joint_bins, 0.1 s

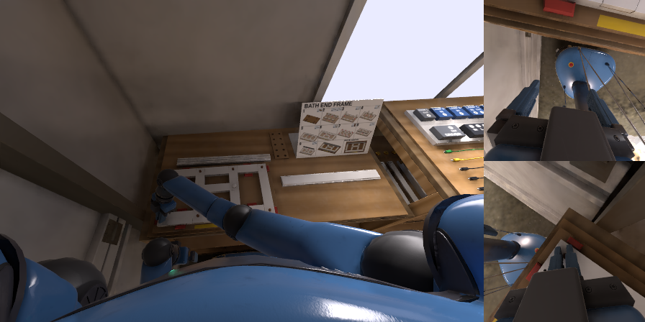R joints -54 39 48 32 -83 -85, 336 328 869, -38 38 -85, 70 71 1, 10. L joints 3 -44 141 0 -97 -3, 174 220 864, 0 0 -100, 0 -100 0, 94. Torso joints 707. Base. Head -4 56. Camera 101 -5 1621, 56 -4 -83, -7 -100 0

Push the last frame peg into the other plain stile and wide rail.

128 128 128 128 128 128 70 128 128 128 128 128 128 255 128 128 128 128 128 128
